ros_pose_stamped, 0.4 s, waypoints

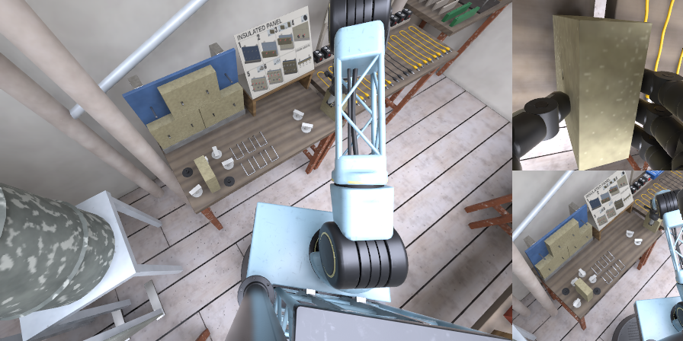R 881 -114 141, 26 -27 -93, 66 -66 37, 48, tips 0 -37 176, 30 34 178, 0 34 178, -30 35 178. Base. Camera 0 212 1015, 41 6 -91, 14 -99 0
pose: {position: {x: 0.8806, y: -0.1145, z: 0.1410}, orientation: {x: 0.907, y: 0.376, z: 0.070, w: 0.176}}
gripper: {position: 0.0479}
thumb: {thumb_x: 0.0000, thumb_y: -0.0368, thumb_z: 0.1756}
index: {index_x: 0.0303, index_y: 0.0344, index_z: 0.1779}
middle: {middle_x: 0.0000, middle_y: 0.0344, middle_z: 0.1780}
ring: {ring_x: -0.0303, ring_y: 0.0347, ring_z: 0.1777}
base: {forward: 0.0000, left: 0.0000, turn_left: 0.000}

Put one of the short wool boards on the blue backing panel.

pose: {position: {x: 0.8679, y: -0.0961, z: 0.1910}, orientation: {x: 0.906, y: 0.376, z: 0.070, w: 0.179}}
gripper: {position: 0.0310}
thumb: {thumb_x: 0.0000, thumb_y: -0.0176, thumb_z: 0.1705}
index: {index_x: 0.0303, index_y: 0.0239, index_z: 0.1759}
middle: {middle_x: 0.0000, middle_y: 0.0237, middle_z: 0.1760}
ring: {ring_x: -0.0303, ring_y: 0.0252, ring_z: 0.1757}
base: {forward: -0.0003, left: 0.0000, turn_left: 0.000}
